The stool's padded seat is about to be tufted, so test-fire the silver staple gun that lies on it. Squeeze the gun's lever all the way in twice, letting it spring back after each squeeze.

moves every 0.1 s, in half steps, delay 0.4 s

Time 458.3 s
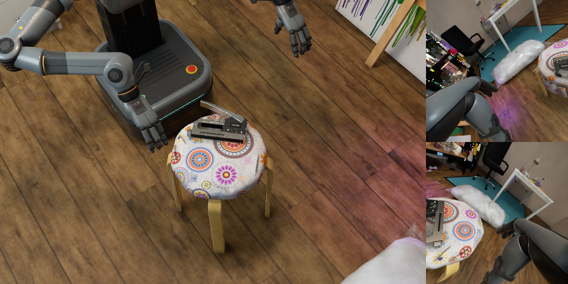C557 R434839484500600500557500418096t517487622i529606624m506607625r482607621e332795529 L543831562499600499444500583096t517513622i529394623m506393625r482393621e517832658

hold
R508502508499504497500
R518508519500510496500
R532516531499516493500
R544522543498522490500
R553524554496528489500
R558526558497530488500
R560528561495530487500
R560530561495532487500e575564504
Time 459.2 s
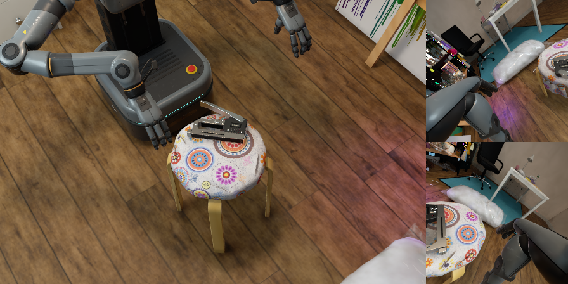C557 R440841489505600499548497413096t517487622i529606623m506607625r482607621e334799528 L543831562499600499444500583096t517513622i529394623m506393625r482393621e517832658

R562528562497532486500e580558507
R561528560497530486500
R561528560497530488500
R560530561497530488500
R558526558497528488500
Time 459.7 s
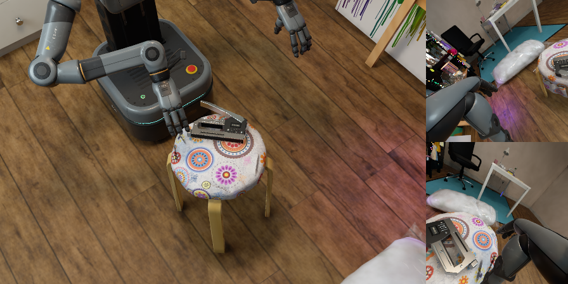C557 R456848505516598492520489403096t517487622i529606623m506607625r482607621e351818528 L543831562500600499444500583096t517513622i529394623m506393625r482393621e517832658

R551524553497526488500e574528530
R539520541498522490500
R529514528498514495500
R517508516499508497500
hold
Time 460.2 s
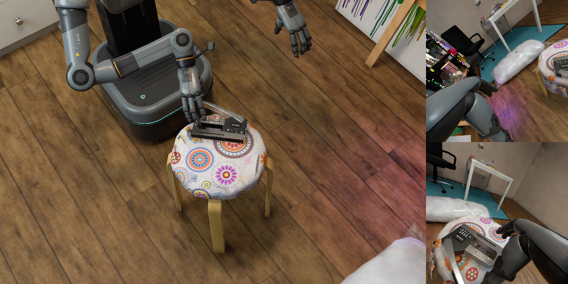C557 R473856521525596484490486402096t517487622i529606623m506607625r482607621e375832535 L543831562499600499444500583096t517513622i529394624m506393625r482393621e517832658

hold
hold
hold
Lt501500500i500499500
Lt520488503i501493497m500496500r500499500
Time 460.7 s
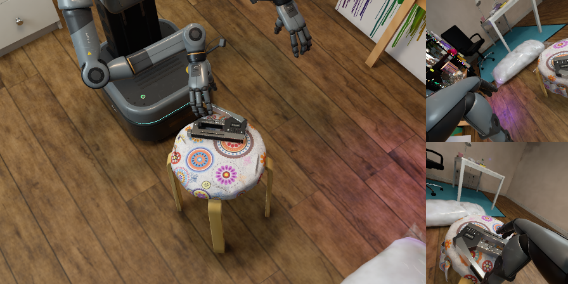C557 R478858526526594480479485403096t517487622i529606623m506607625r482607621e385835540 L543831562499600499444500583096t517513622i529394623m506393625r482393621e517832658

Lt550459496i502480489m500486497r499492497
Lt558430478i503472482m500473491r498484493
Lt532414459i504469474m500464482r497471483
Lt495425457i502481483r498478486
Lt479455473i501491490m500487489r499487490
Li500496495m500493493r499492492
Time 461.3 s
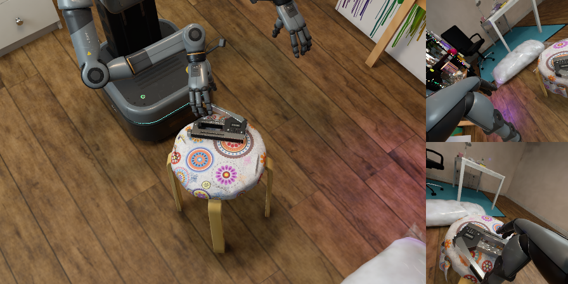C557 R478858526526594480479485403096t517487622i529606623m506607625r482607621e385835539 L543831562499600499444500583095t542498624i530387620m506387624r482390620e517832658

Lt491494497r499493493
R502502501 Lt494496499
R505512498
R509524495499498497500 Lr500499499
R512534492 Lr500501500
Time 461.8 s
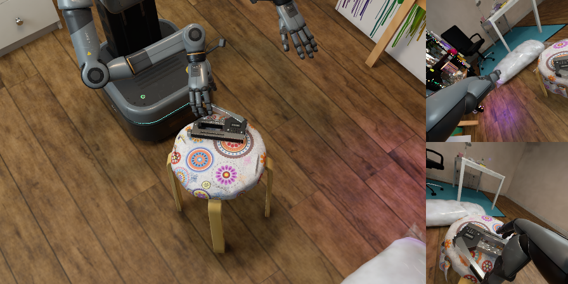C557 R478858526526594480479485403096t517487622i529606623m506607625r482607621e385835539 L543831562499600499444500583028t564400575i533360601m506350604r479360602e517832658

R512538492501498498500 Lr500501500
R513538495501498498500
R511538494e504500500
R511532494
R509526495
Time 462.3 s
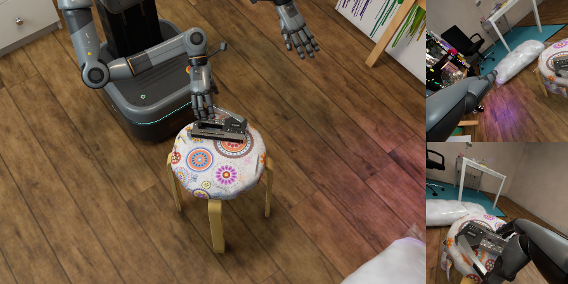C557 R480863525528594480480485403096t517487622i529606623m506607625r482607621e385836540 L543831562499600499444500583026t558397574i533360600m506347602r478356597e517832658

R505520498
R503514499
R503506499
hold
R500500500
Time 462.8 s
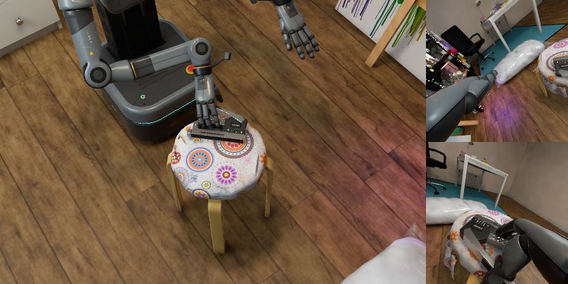C557 R483873523528594480481486403096t517487622i529606623m506607625r482607621e386837541 L543831562499600499444500583026t558397574i533360600m506347602r478356597e517832658

hold
Rt500503501m500497500r500497500
R498498495503498499500t500504501m500495500r500495500
R498498490507498499500t500504501m500495500r500495500
R498498490507498499500t500504501m500495500r500495500
R499498493507498499500t500507500m500495500r500495500
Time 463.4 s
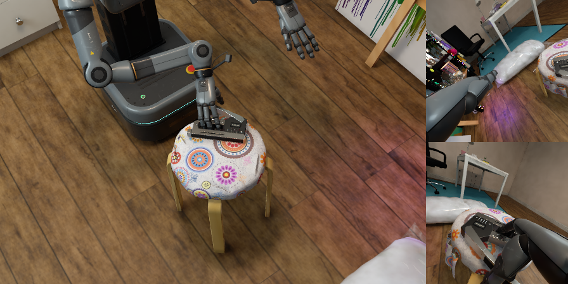C557 R484875523529594480481486403096t517487622i529607623m506607625r482607621e386837542 L543831562499600499444500583026t558397574i533360600m506347602r478356597e517832658

R499498493m500495500r500495500
R498498495503498499500t500505500m500495500r500495500
Rt500506500m500495500r500495500
R499500497502500501500t500506500m500495500r500495500
R500500500t500506500m500495500r500495500
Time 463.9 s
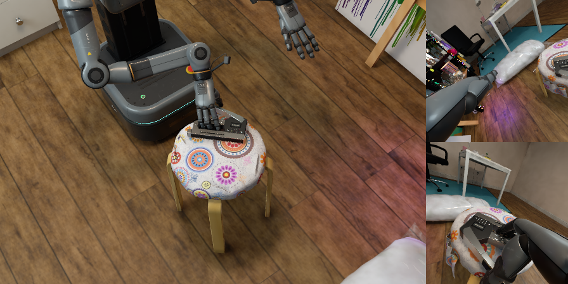C557 R484874521530594486482491402090t517496624i529606623m506598625r483598621e384837541 L543831562499600499444500583026t558397574i533360600m506347602r478356597e517832658

Rt500509501i500495502m500497500r500499500
Rt500524500i499486504m500493500r500498500
R500500500t502538495i499479504m500489499r500496500
Rt502539493i499481503m500486499r500494501
Ri499484502m500485499
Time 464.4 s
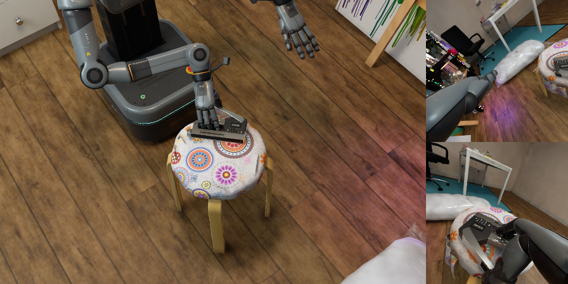C557 R483874521530595488483492402082t517502623i529606623m506593624r483593621e384836540 L543831562499600499444500583026t558397574i533360600m506347602r478356597e517832658

Rt503537492i499483501m500483499
Rt503537491i499482500m500482498 L497502501500502500500
R499496497504500500500t504538490i499482499m500481498 L488512503498508499500
R499492497510500498500 L475524507496514498500
R499488497515502496500t504539490i499482500m500480498 L463534510496522500500
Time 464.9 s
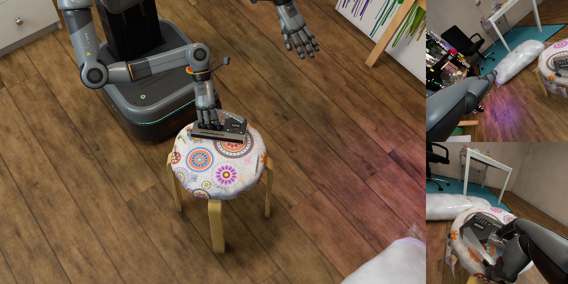C557 R483874521530595488483492402067t516511624i528594627m506593625r483593621e384836540 L543831562499600499444500583026t558397574i533360600m506347602r478356597e517832658

R500484496519502497500 L453542512496528500500
R499482493521500496500 L448550514494532499500
R499480493522500494500 L445554515494534499500
R499478493522500494500e492494492 L443554516494534499500
R497478492521500496500 L445552515494534499500
